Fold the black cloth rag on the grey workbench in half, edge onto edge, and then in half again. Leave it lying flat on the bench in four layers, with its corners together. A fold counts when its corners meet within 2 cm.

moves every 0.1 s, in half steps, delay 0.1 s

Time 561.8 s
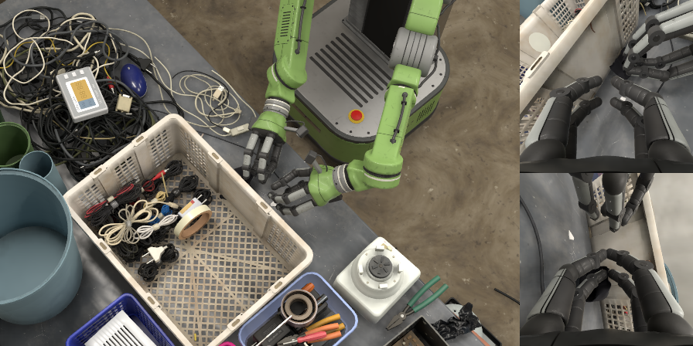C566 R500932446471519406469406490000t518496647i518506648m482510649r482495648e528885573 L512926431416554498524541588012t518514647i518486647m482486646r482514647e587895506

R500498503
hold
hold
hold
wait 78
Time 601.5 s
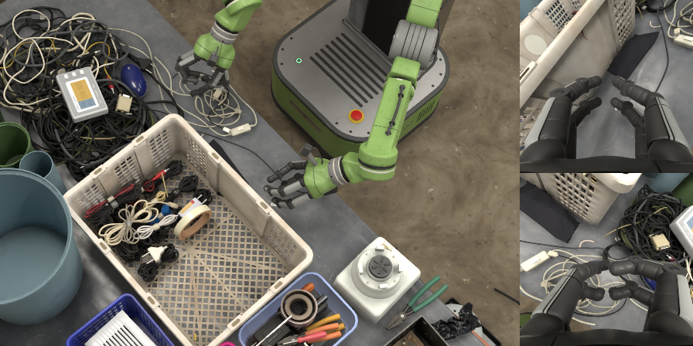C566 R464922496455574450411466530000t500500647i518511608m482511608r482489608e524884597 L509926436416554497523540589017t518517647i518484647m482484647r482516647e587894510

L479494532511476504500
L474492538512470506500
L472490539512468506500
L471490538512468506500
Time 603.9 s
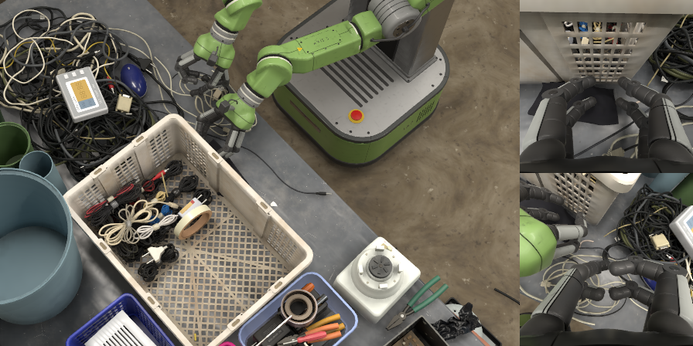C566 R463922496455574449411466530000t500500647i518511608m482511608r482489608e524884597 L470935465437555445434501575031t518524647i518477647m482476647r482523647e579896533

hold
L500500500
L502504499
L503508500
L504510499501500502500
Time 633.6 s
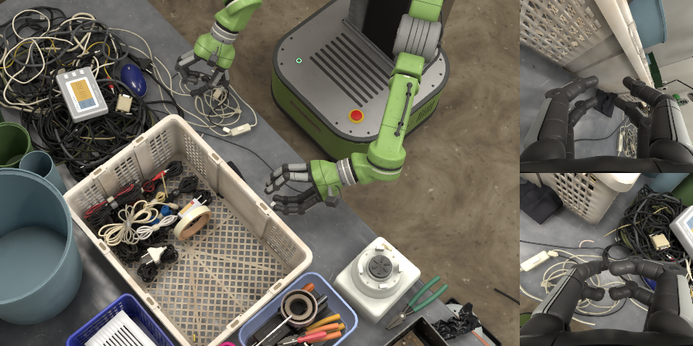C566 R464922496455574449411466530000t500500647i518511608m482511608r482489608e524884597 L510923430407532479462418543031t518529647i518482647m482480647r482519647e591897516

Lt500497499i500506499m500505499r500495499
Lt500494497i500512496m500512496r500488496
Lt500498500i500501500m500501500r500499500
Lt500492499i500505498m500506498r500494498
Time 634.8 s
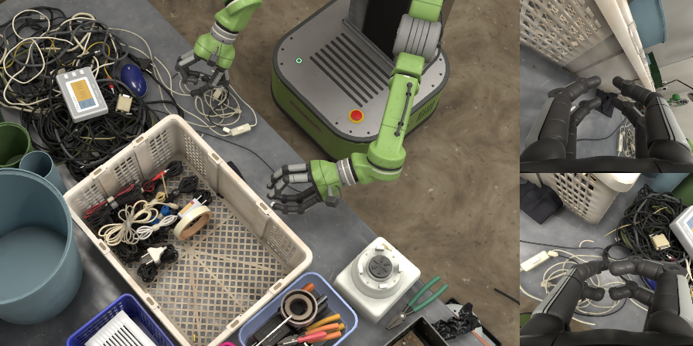C566 R464922496455574449411466530000t500500647i518511608m482511608r482489608e524884597 L510923430407532479462418543020t518518648i518482647m482482648r482518648e591897516

Lt500540498i500458497m500454496r500545496
Lt500525495i500470494
Lt500514496
Lt500508497r500506498
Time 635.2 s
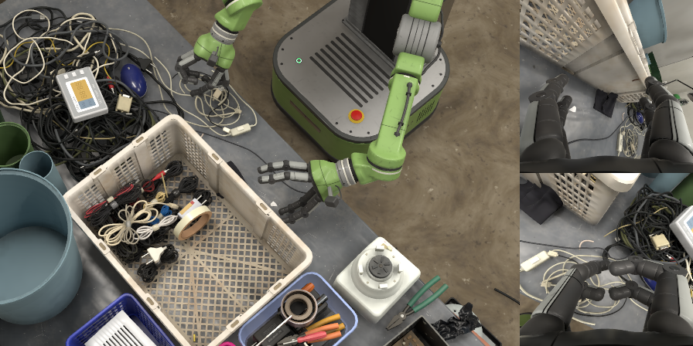C566 R464922496455574449411466530000t500500647i518511608m482511608r482489608e524884597 L510923430407532479462418543118t518567649i518433649m482431649r482568649e591897516

Lt500505498
Lt500497499i500502499m500501499r500499499
Lt500491500i500508500m500507500r500493500
Lt500487500i500512500m500511500r500489500
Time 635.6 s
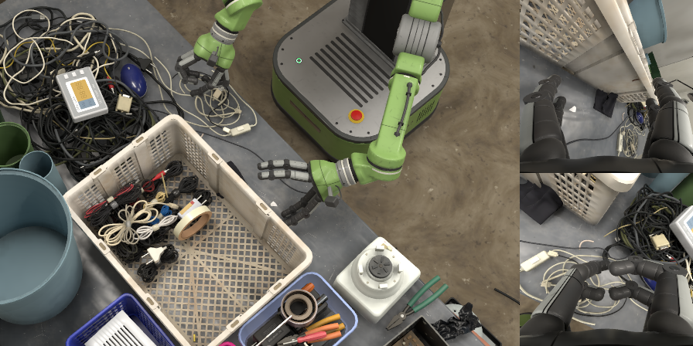C566 R464922496455574449411466530000t500500647i518511608m482511608r482489608e524884597 L510923430407532479462418543126t518574647i518427647m482427647r482573647e591897516

Lt500488500i500512500m500511500r500489500
Lt500492500i500512500m500511500r500490500
Lt500494500i500512500m500511500r500490500
Lt500496500i500512500m500511500r500490500
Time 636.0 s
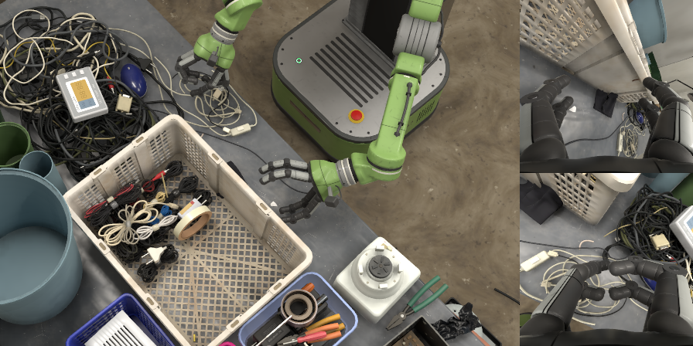C566 R464922496455574449411466530000t500500647i518511608m482511608r482489608e524884597 L510923430407532479462418543102t518559647i518441647m482440647r482560647e591897516

Lt500495500i500512500m500511500r500490500
Lt500494500i500512500m500511500r500490500
Lt500492500i500512500m500511500r500489500
Lt500491500i500512500m500511500r500489500
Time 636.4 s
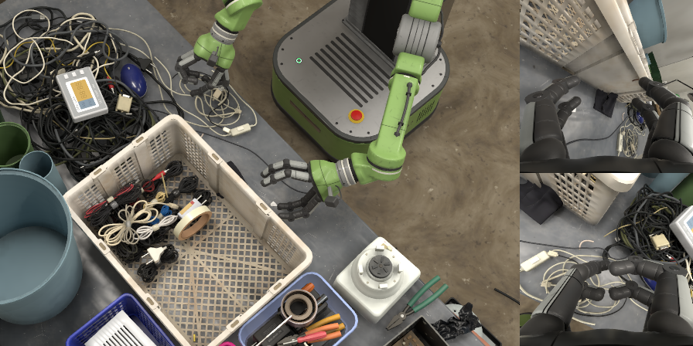C566 R464922496455574449411466530000t500500647i518511608m482511608r482489608e524884597 L510923430407532479462418543082t518553647i518455647m482453647r482549647e591897516

Lt500491500i500512500m500511500r500489500
Lt500491500i500512500m500512500r500488500
Lt500492500i500511500m500512500r500488500
Lt500489500i500505500m500511500r500487500
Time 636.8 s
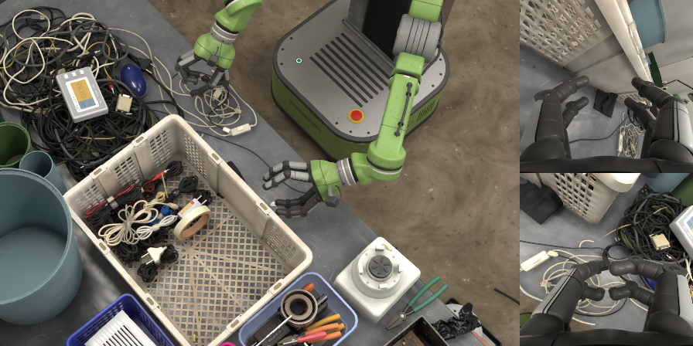C566 R464922496455574449411466530000t500500647i518511608m482511608r482489608e524884597 L510923430407532479462418543057t518543647i518469647m482466647r482536647e591897516

Lt500488500i500504500m500506500r500494500
Lt500488500i500502500m500504500r500494500
Lt500498499i500504499m500504499r500495499
Lt500495498i500510497m500511497r500489497
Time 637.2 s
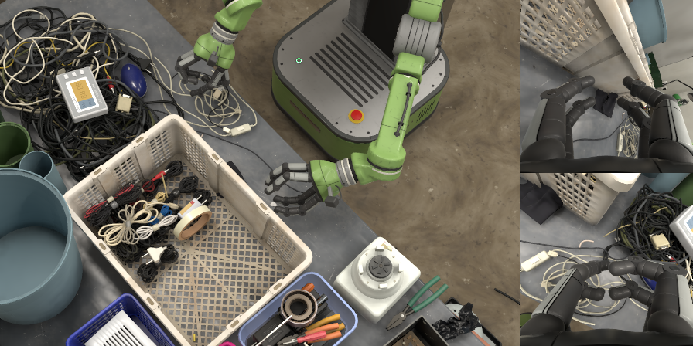C566 R464922496455574449411466530000t500500647i518511608m482511608r482489608e524884597 L510923430407532479462418543037t518529647i518476647m482475647r482525647e591897516

Lt500496500i500501500m500501500r500499500
Lt500494499i500504499m500505498r500495498
Lt500501501i500495502m500495501r500505501
Lt500499501
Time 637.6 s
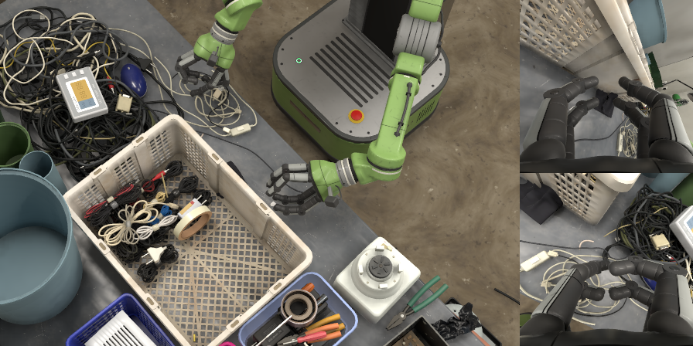C566 R464922496455574449411466530000t500500647i518511608m482511608r482489608e524884597 L510923430407532479462418543027t518524646i518480646m482481646r482519646e591897516

L498498504
Lt500498500
L496496505
L496496505
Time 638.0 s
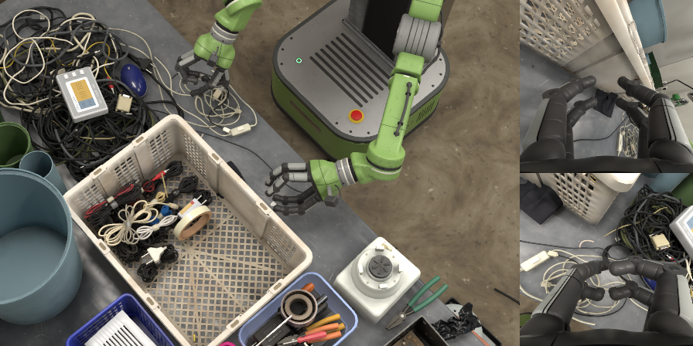C566 R464922496455574449411466530000t500500647i518511608m482511608r482489608e524884597 L510923430407532479462418543030t518523647i518477647m482477646r482523646e591897516

L495498509498498497500
L491498512492498493500
L482498516484498489500
L473498521476498486500
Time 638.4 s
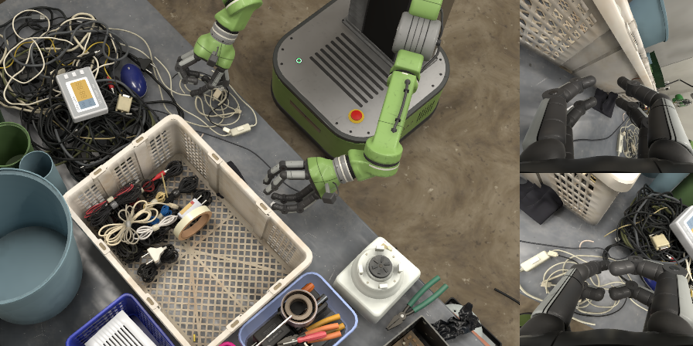C566 R464922496455574450411466530000t500500647i518511608m482511608r482489608e524884597 L509923431408533478460420545030t518523647i518477647m482477646r482523646e591897518

L470500526472496484500
L466498529469494483500
L465500527469494483500
L467500526469496483500
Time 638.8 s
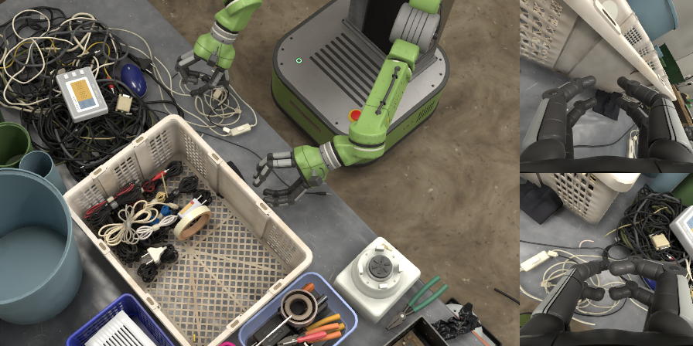C566 R464922496455574450411466530000t500500647i518511608m482511608r482489608e524884597 L502923436413538469451435557030t518523647i518477647m482477646r482523646e590898525

L466502524473496485500
L466506524477496487500
L466508524483498491500
L466508521485498491500
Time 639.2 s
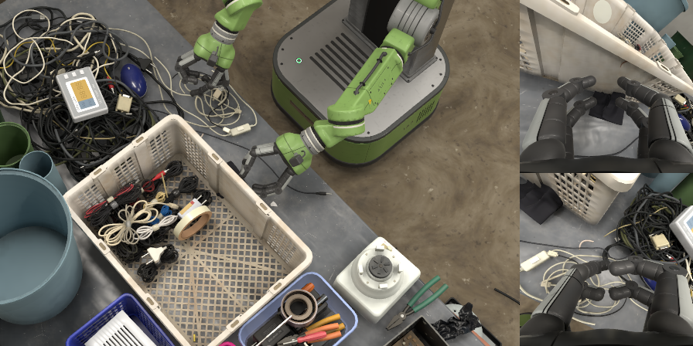C566 R464922496455574450411466530000t500500647i518511608m482511608r482489608e524884597 L495924440419541459443452567030t518523647i518477647m482477646r482523646e590898530

L466510521487498493500
L465510520487498493500
L469512519488498494500
L475512514491498495500
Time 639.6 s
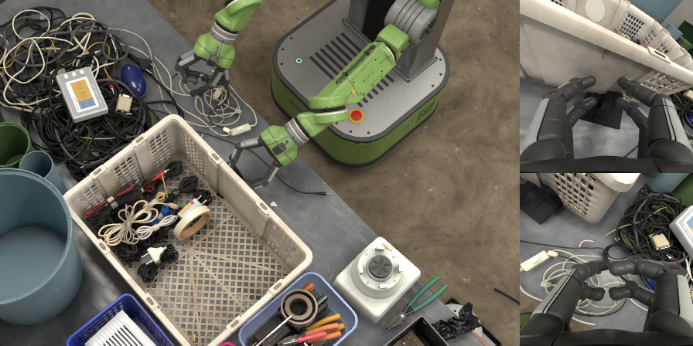C566 R464922496455574449411466530000t500500647i518511608m482511608r482489608e524884597 L488926444421541454439463570030t518523647i518477647m482477646r482523646e589898531

L485518509
L492518503497500500500
L498518501
L500510500
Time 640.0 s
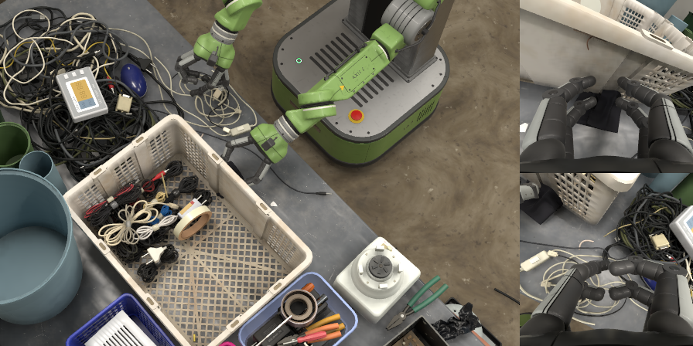C566 R463922496455574449411466530000t500500647i518511608m482511608r482489608e524884597 L484930446423541451438467571030t518523647i518477647m482477646r482523646e587899531

L498502501
L501500502
hold
hold
L501500502
